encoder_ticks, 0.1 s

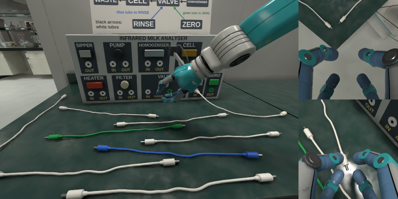R joints 97 48 -117 100 -143 6 20, 541 -84 101, 40 61 -68, 35 -79 -51, 22, tips 0 -17 123, 17 0 123, 0 18 123, -18 0 123. L joints 96 87 -60 124 -60 101 -26, 329 299 341, 0 0 -100, 0 -100 0, 40, tips 0 27 123, 27 0 123, 0 -27 123, -27 0 123. Torso joints 420. Base. Head -5 26. Camera 168 -7 263, 90 -7 -44, -8 -100 0
3147,2597,722,3182,424,2114,2271,22,0,-17,123,17,0,123,0,18,123,-18,0,123,3138,3033,1365,3461,1368,3201,1748,40,0,27,123,27,0,123,0,-27,123,-27,0,123,420,0,0,2048,1996,2342

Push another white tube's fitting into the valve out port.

3201,2523,642,3126,446,2004,2262,22,0,-17,123,18,0,123,0,18,123,-17,0,123,3137,3034,1365,3461,1368,3200,1748,41,0,27,123,27,0,123,0,-27,123,-27,0,123,420,0,0,2048,1995,2342
